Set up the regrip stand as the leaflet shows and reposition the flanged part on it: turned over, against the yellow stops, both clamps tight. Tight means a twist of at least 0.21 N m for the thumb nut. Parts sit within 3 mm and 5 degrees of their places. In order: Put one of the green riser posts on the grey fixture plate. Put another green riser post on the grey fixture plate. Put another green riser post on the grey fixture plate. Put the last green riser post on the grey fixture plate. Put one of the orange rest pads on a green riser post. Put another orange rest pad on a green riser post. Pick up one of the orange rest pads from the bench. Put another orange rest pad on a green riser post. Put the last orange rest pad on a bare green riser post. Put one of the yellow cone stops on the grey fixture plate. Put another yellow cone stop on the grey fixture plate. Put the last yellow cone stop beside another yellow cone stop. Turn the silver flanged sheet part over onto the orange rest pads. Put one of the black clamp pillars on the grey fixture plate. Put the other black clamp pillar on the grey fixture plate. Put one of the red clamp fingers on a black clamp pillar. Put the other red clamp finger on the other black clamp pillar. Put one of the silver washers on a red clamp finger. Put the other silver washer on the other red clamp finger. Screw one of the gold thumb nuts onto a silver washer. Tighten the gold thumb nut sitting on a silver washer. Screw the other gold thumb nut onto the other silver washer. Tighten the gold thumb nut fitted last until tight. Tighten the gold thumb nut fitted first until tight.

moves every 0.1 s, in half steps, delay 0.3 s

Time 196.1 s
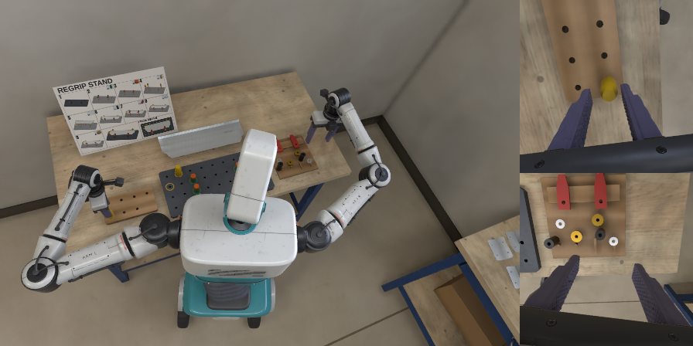C560 R604790455500600500598500518077e637746391 L403821378500600500537500407042e390759304

L500514500
L500508500
L500504500
hold
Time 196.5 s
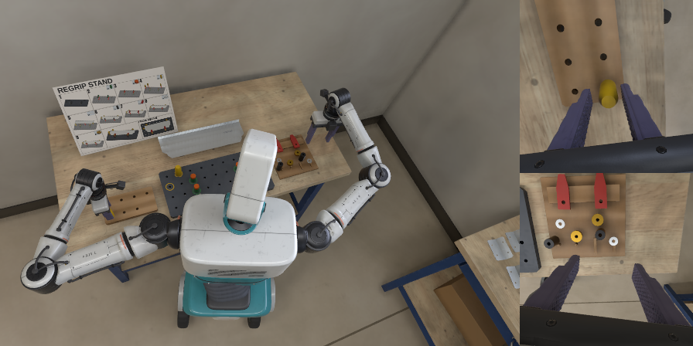C560 R605790455500600500598500518077e637746391 L403826378500600500537500407042e391758303

hold
hold
L501500496
L502498494500500500460
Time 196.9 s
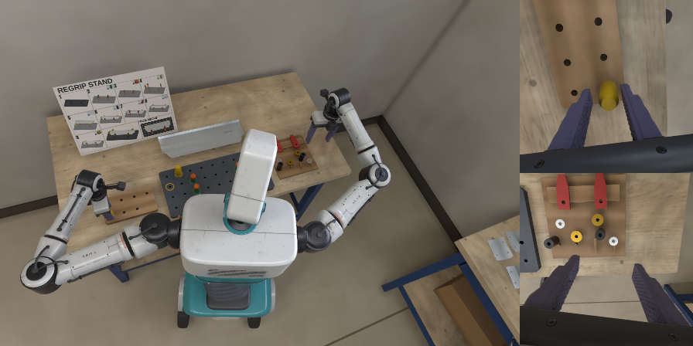C560 R605790455500600500598500518077e637746391 L403828378500600500537500407042e391758303

L501498496500500500460
L501500498500500500460
hold
L500500500500500500468
hold
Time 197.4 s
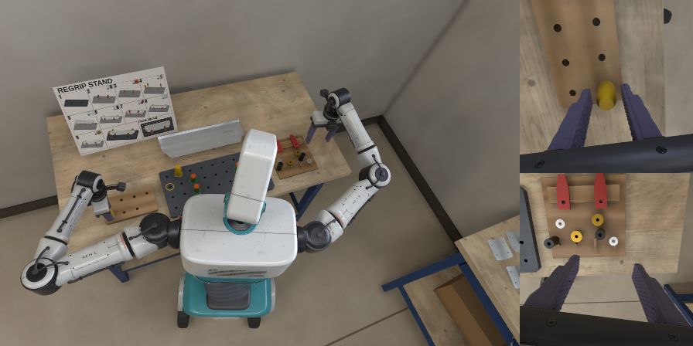C560 R605790455500600500598500518077e637746391 L403827377500600500537500407042e391758303

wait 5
L500494500
L500484500
L500470500
L502458501e499508504
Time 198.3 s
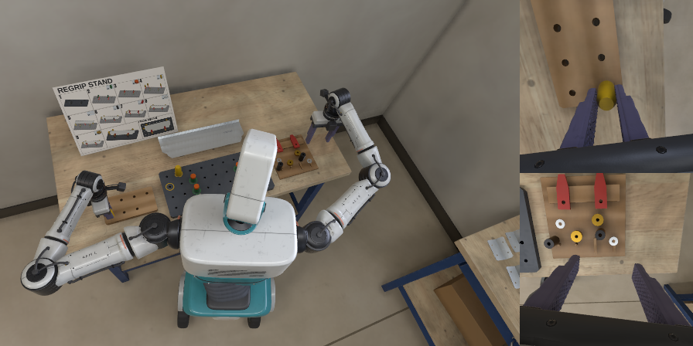C560 R604790455500600500598500518077e637746391 L403827377500600500537500407025e391758302

L509448505
L521446513498500499500
L541464529
L557486543
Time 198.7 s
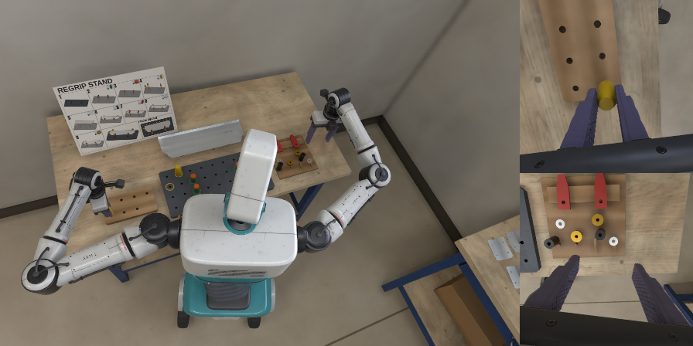C560 R604790455500600500598500518077e637746391 L403820377500600501537501407025e391758302

L566494548
L569494551
L569498551
L566500548
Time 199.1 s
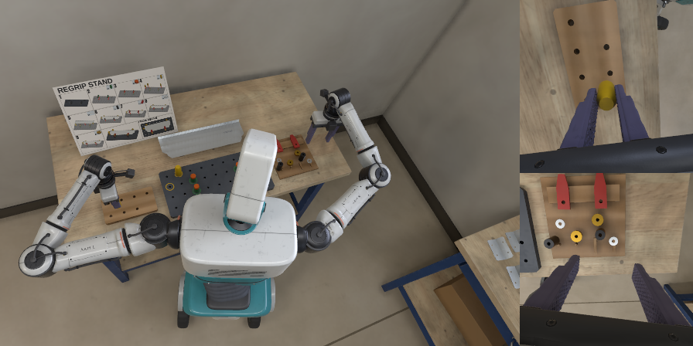C560 R605790455500600500598500518077e637745391 L413813384500600499537500407025e387757313

L566502548
L568502548
L570502549
L569502551e518490597
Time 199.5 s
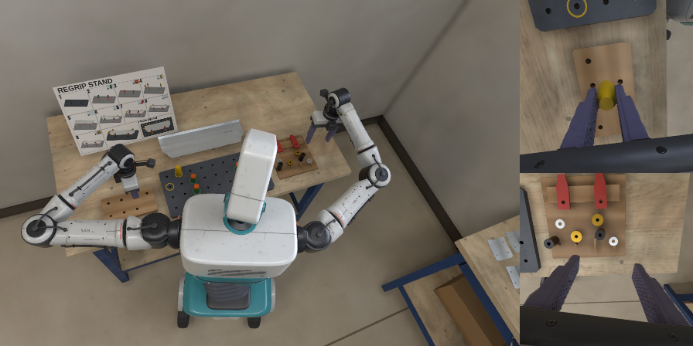C560 R604790455500600500598500518077e637745391 L428813395500600499537500407025e383755333

L569502551
L568504548
L557512538
L540520526
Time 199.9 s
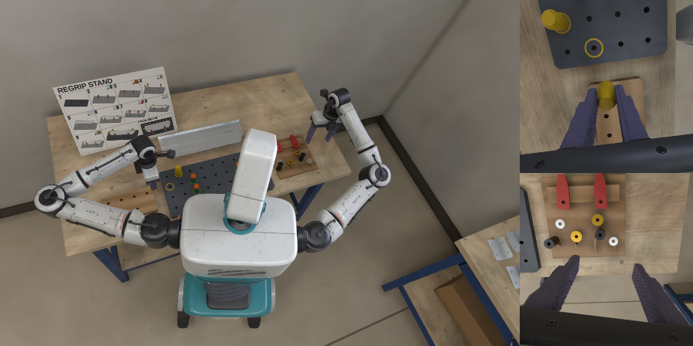C560 R604790455500600500598500518077e637745391 L443814405500600499537499407025e385754356

L519524513
L505524504
L499520497
L499514497
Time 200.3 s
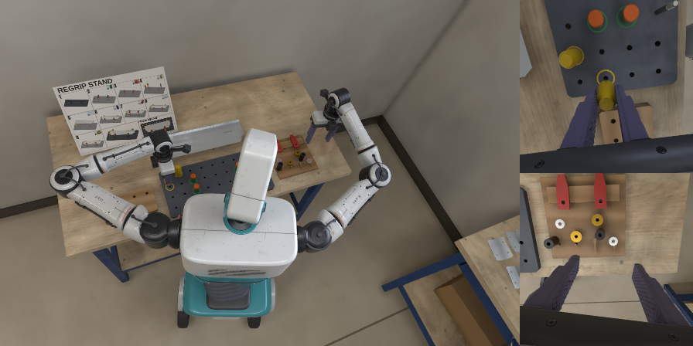C560 R605790455500600500598500518077e637745391 L454817413500600499537500407025e391753372

L501510498
L502506501
hold
L500500500
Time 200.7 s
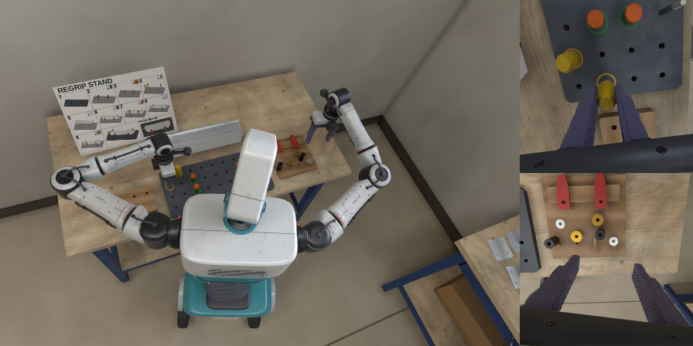C560 R604790455500600500598500518077e637745391 L454821413500600500537500407025e391755372

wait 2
L500500500
L500504500
L501508503
L501506503
L502504501
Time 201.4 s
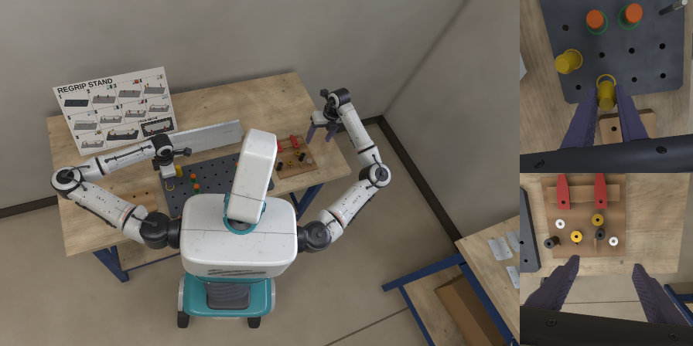C560 R605790455500600500598500518077e637745391 L455822413500600500537500407025e391755372

L500506500e499494502
L500506500
L500506500
L500508500
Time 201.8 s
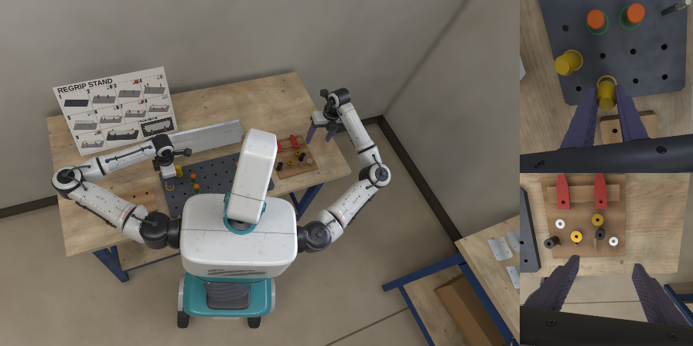C560 R605790455500600500598500518077e637745391 L455823413500600500537500407025e391756373

L500508500
L500508500
L500508500
L500506500
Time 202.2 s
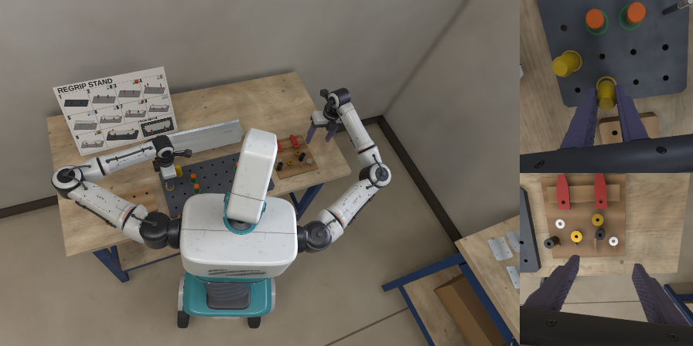C560 R605790455500600500598500518077e637745391 L455825413500600500537500407025e391755373

L500506500
L501508498
L501508498
L500508500
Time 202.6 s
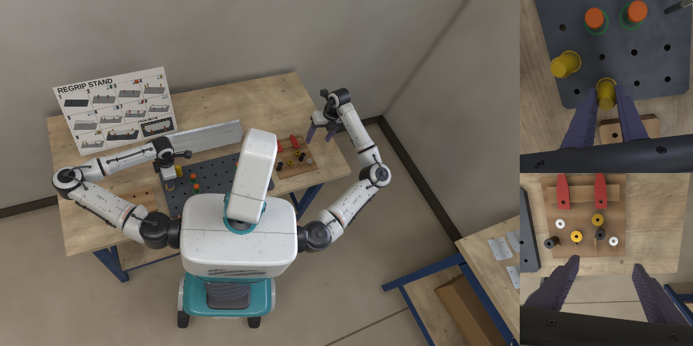C560 R604790455500600500598500518077e637745391 L455826413500600500537500407025e391756373

hold
L500500500500500500500
hold
hold
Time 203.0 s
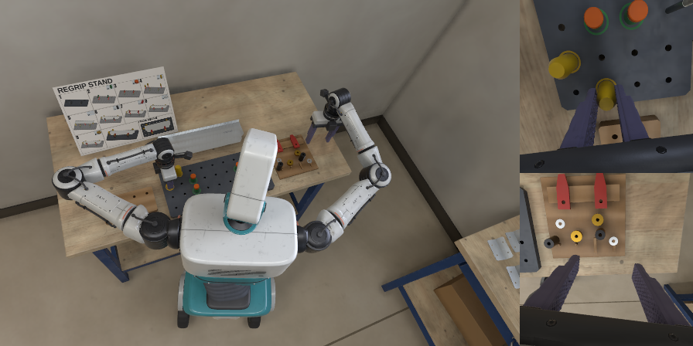C560 R605790455500600500598500518077e637745391 L455827413500600500537500407025e391756373

hold
hold
hold
L500500500500500500517
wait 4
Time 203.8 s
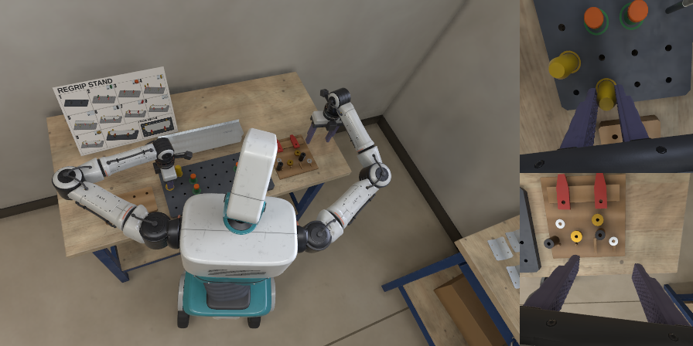C560 R605790455500600500598500518077e637745391 L455827413500600500537500407025e391756373

hold
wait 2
Re497508501 L501480498e498502499
L503456499
L504438506
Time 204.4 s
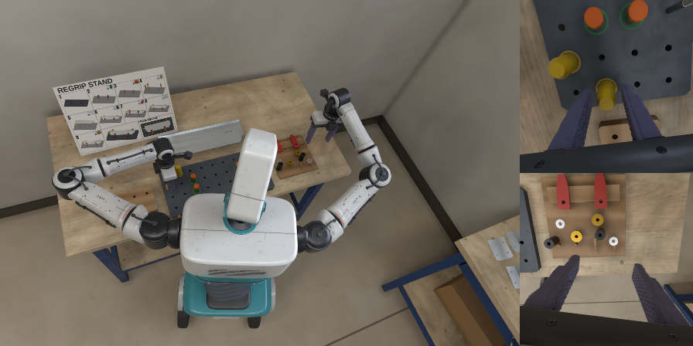C560 R604790455500600500598500518077e637745391 L455827413500600500537500407042e391756373

L508432515498500499513
L515450537
L526472560500500500527
L533486577
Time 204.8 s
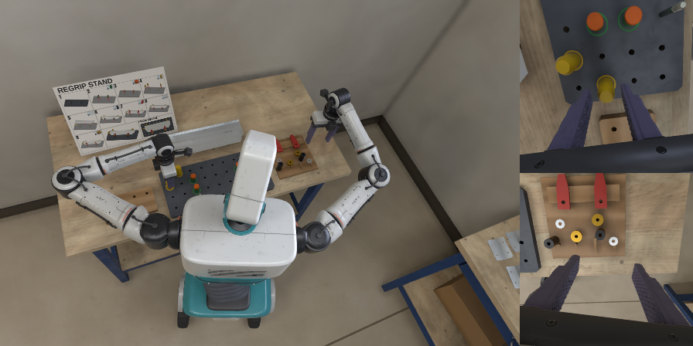C560 R605790455500600500598500518077e636746391 L455819413500600501537501407042e392755373

L537492584500500500517
L537496584e553490562
L535498584502500501513
L535498584
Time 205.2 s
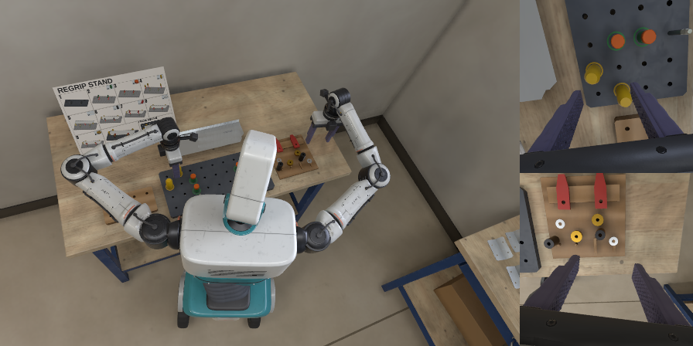C560 R604790455500600500598500518077e636746391 L461811425500600500537500407069e398752383

L535500584502500501514
L534500586
L535502584503500499510
L531516576
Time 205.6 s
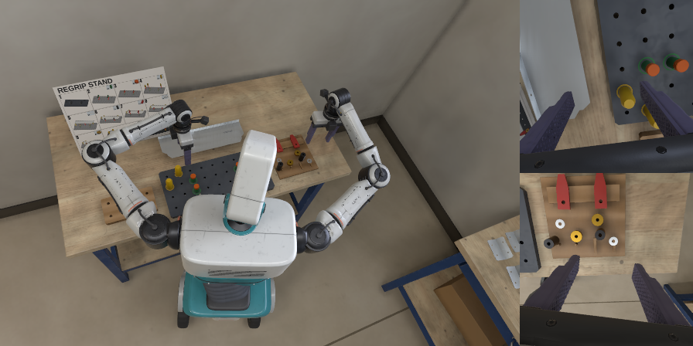C560 R605790455500600500598500518077e636746391 L469810443500600499537499407096e411751396

L526534566502500501506e557508530
L521548556
L518552546
L514546532
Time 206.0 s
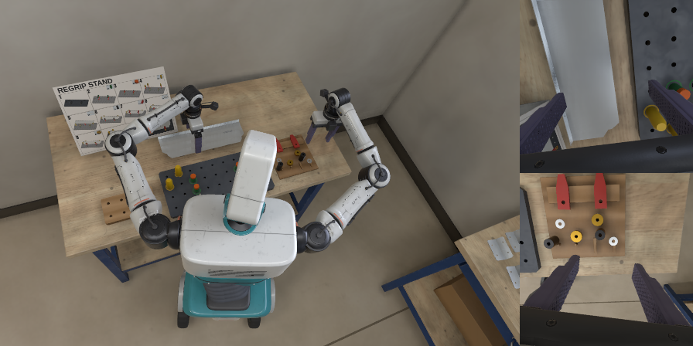C560 R605790455500600500598500518077e636746391 L476811460500600498537498407120e425751406

L509532522
L504516512
L501506504
hold
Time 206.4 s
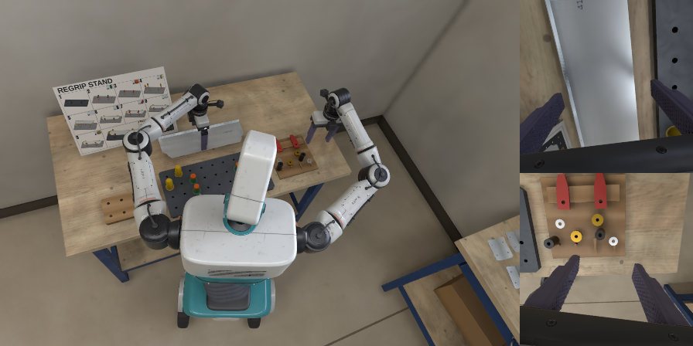C560 R605790455500600500598500518077e636746391 L481821470500600498537498407126e436755411

hold
hold
L500508500
L499518502
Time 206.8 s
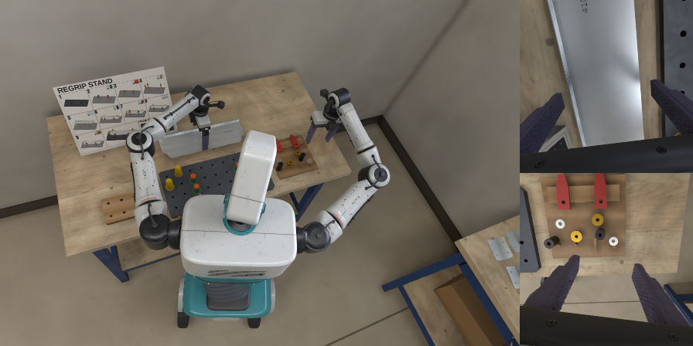C560 R605790455500600500598500518077e636746391 L482823471500600499537499407126e437756411

L499530502502500501500
L499534502
L499536502
L499534502
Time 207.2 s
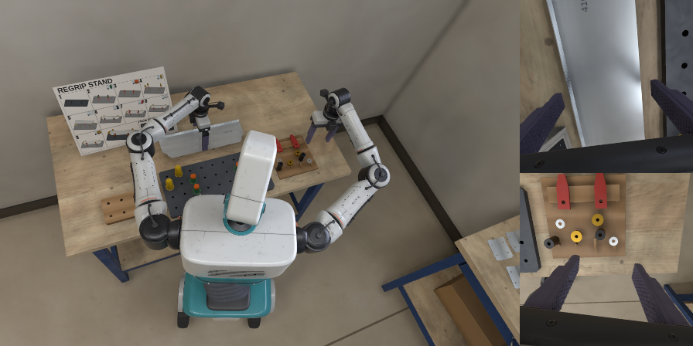C560 R605790455500600500598500518077e636746391 L481825472500600499537499407126e437757411

L502526501
L500516500
hold
hold
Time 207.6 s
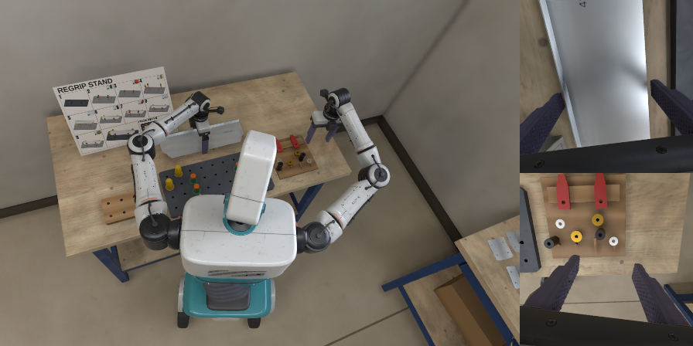C560 R604790455500600500598500518077e636746391 L481833472499600500537500407126e437761411

L500500500
hold
L500500500500500500460
L500500500500500500460
L500500500500500500460
L500500500500500500460
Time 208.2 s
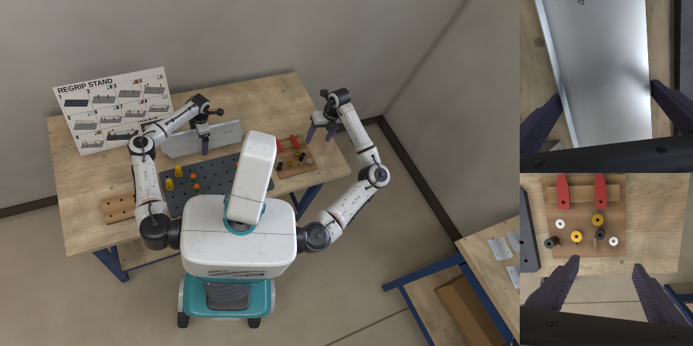C560 R605790455500600500598500518077e636746391 L481835472500600500537500407126e438762411

L499500502500500500490
L499500502500500500490
L500500500500500500490
hold
hold
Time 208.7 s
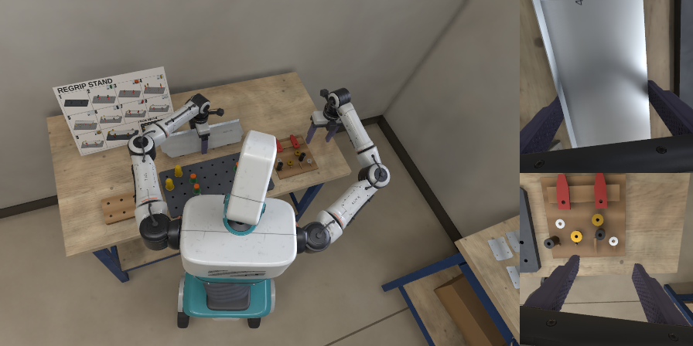C560 R605790455500600500598500518077e636746391 L481835472500600500537500407111e438762411

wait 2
L500492500
L502484501
L501472503e500480500
L502466501
L500462500
L501464498
L500472500503500499500
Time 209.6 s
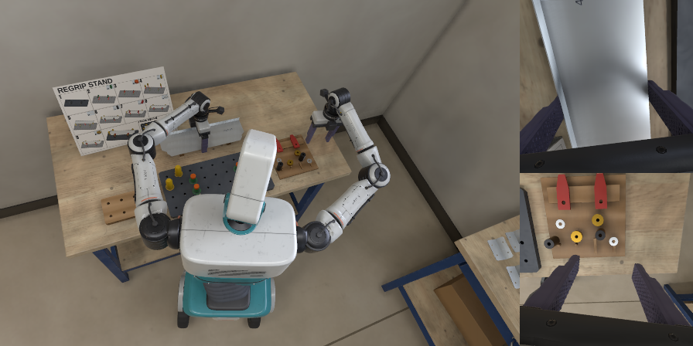C560 R604790455500600500598500518077e636746391 L481831472499600500537500407111e438761411

L500484500
L500492500
L500494500
hold
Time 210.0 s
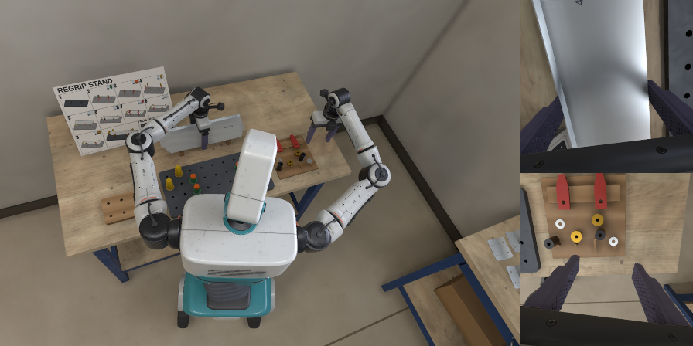C560 R605790455500600500598500518077e637746391 L481826472500600501537501407111e437757411

hold
hold
R491496495494504504504 L502482494501500498500
R482490490491510508500 L504464487502500494500
R473484485485514512500e487484508 L508448482503500491500
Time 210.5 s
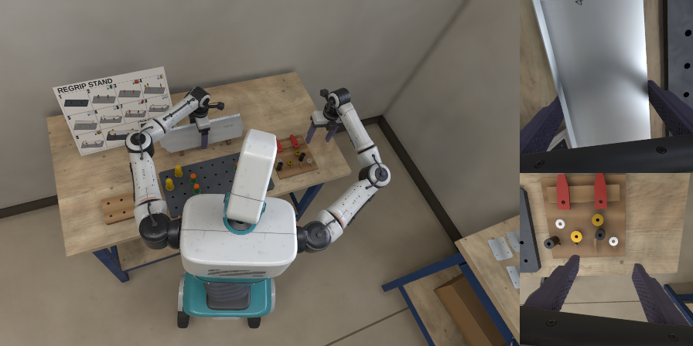C560 R604790455500600500598500518077e637746391 L481825472500600501537501407111e437757411

R468482483482518515507 L510438478503500491500e469474485
R466480482480520516500e482484511 L512436477503500491500
R466480482480520516503 L513438479504500489500
R465478484480520516500e486486510 L516442478504502487500
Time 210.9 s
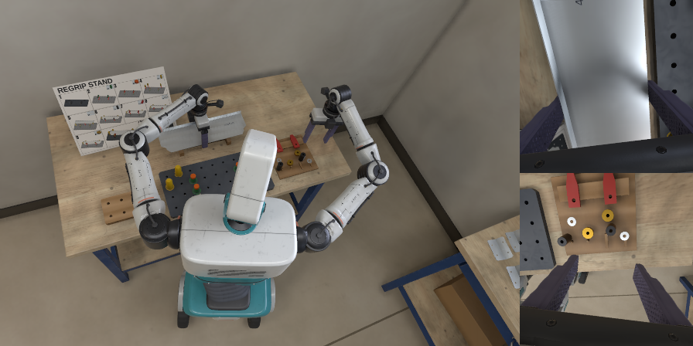C560 R600788453492599492599509510084e635744393 L482817469504600502537500407111e433755410

R463482483480520516503 L520446477504502487500
R465480484480520516500e489494507 L527448477506504483500
R465480484480520516503 L531450477506508477500
R465476484480520516500 L536450476506508475500
